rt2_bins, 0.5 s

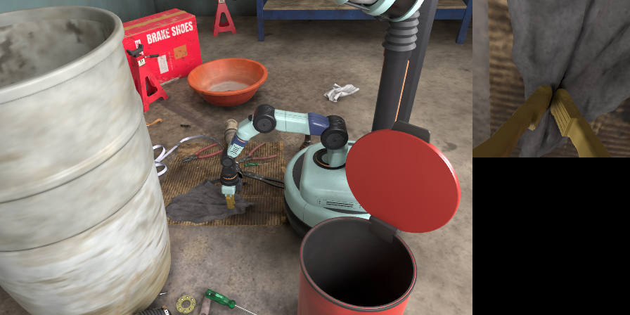R 413 46 38, 5 0 -100, 8 -100 0, 2. Camera 75 1007 1041, 23 -76 -61, -97 -24 -8

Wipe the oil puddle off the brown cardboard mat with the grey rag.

0 115 131 116 127 133 128 255
